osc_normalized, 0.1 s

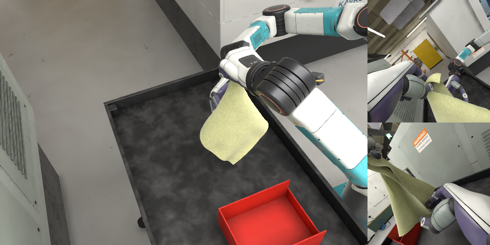R 542 -125 1006, -3 96 -26, 100 3 0, 28, tips 15 27 122, 21 69 123, 4 69 123, -13 70 119, -28 72 108. L 561 -78 1175, 0 -42 -91, 0 91 -42, 0, tips 19 -54 119, 16 -69 122, 6 -37 83, -8 -29 64, -17 -31 57. Camera 853 438 1698, -19 -64 -74, -93 36 -8

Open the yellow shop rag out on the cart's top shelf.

[0.001, 0.006, 0.000, 0.000, 0.000, 0.000, 0.39, 0.000, 0.000, 0.000, 0.000, 0.000, 0.000, 0.000, 0.000, 0.000, 0.000, 0.000, 0.000, 0.000, 0.000, 0.000, 0.000, 0.000, 0.000, 0.000, 0.000, 0.000, 1.00, 0.000, 0.000, 0.000, 0.000, 0.000, 0.000, 0.000, 0.000, 0.000, 0.000, 0.000, 0.000, 0.000, 0.000, 0.000]
